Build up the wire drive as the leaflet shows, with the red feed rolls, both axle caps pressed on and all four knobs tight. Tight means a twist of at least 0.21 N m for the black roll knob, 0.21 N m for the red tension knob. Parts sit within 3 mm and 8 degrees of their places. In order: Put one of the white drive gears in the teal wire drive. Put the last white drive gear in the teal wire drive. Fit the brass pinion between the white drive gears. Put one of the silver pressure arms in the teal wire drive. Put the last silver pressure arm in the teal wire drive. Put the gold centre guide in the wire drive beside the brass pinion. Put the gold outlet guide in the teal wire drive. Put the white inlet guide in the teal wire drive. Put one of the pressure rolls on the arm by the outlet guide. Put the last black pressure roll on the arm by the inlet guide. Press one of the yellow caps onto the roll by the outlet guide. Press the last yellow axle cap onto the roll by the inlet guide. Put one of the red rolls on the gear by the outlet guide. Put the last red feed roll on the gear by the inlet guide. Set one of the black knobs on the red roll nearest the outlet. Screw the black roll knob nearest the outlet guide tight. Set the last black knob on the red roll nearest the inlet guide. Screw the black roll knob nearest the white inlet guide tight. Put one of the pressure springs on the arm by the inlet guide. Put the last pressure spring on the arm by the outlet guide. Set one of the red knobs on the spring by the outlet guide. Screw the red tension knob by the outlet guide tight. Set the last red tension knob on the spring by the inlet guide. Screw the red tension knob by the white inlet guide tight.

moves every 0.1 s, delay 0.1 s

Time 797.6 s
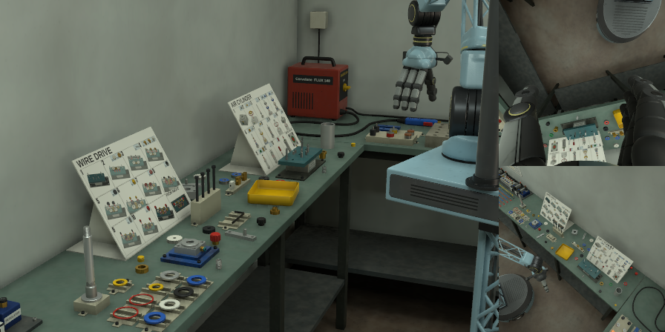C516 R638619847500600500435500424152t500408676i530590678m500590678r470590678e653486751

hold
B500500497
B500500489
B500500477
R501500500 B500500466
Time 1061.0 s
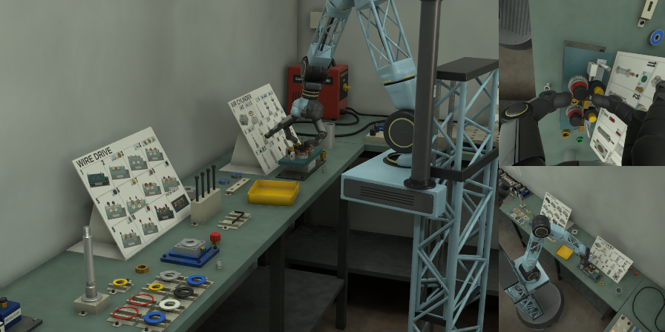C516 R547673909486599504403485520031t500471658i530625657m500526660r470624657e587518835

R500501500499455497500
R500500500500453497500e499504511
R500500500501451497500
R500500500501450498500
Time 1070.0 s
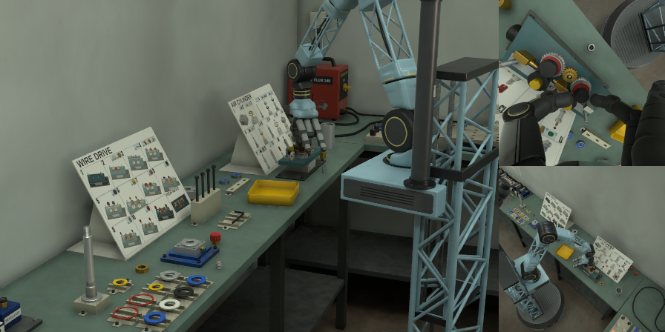C516 R548675909502600495542494409024t500475657i530622660m500522660r470625657e593520850

Rt500503500m500495500
Rt500503500m500500501
Rt500500499m500498499
Rt500503497i500500499m500493496r500496504
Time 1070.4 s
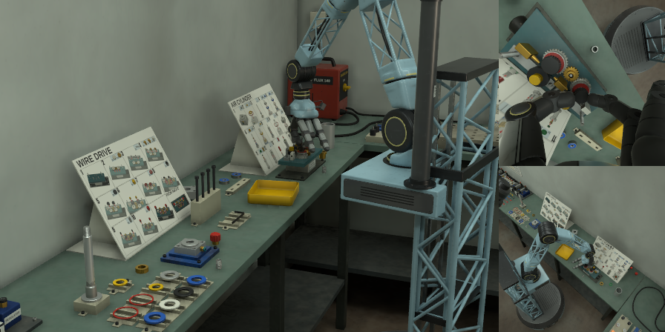C516 R548675909503600495543494410020t500477658i530622660m500520661r470625657e593520850

R500500500500501500500t500505496i500496503m500488493r500493506
R500500500500512500500t500507496i500493506m500486493r500493506
R500500500500526500500t500508496i500494505m500485493r500492506
R499500500500538500500i500495503r500492506e492500493
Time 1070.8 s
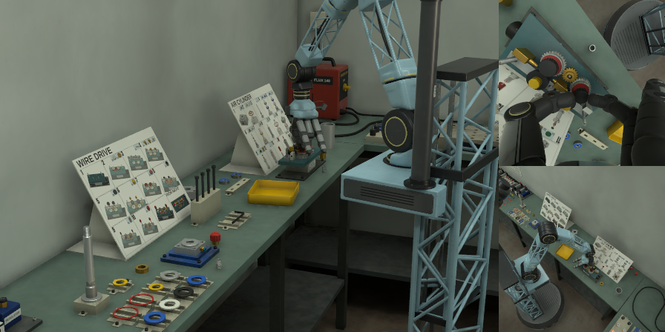C516 R548675909501600494525494403020t500476658i530614666m500519660r470618663e592520849

R499500500499546500500i500495503r500492506
R499500500499549500500i500497502r500492505
R499500501498551500500r500492505
R499500501498552501500i500503498r500492505
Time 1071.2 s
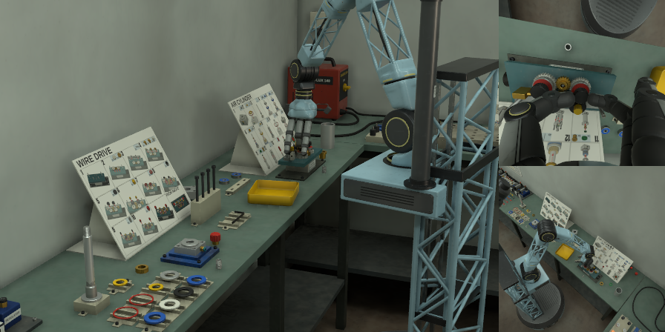C516 R548675909497600493463493407020t500476658i530605672m500519661r470609669e590520847

R499501501498552502500r500492505
R499501501498551503500
R499501501499549503500e495498489
R500501501499548503500
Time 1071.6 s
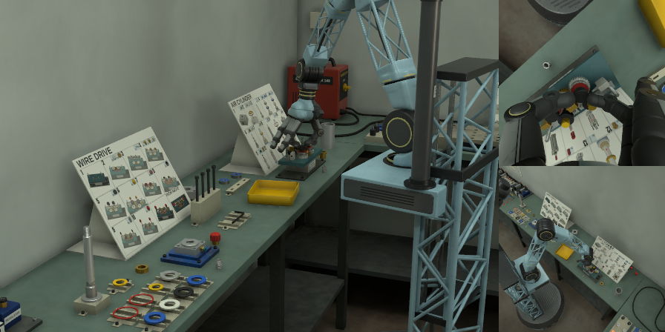C516 R547675909489599495408489462018t500477657i530605672m500518660r470601674e589520844

R500501501500546503500
R500501501500544503500
R499501501500541502500
R499501501500539502500
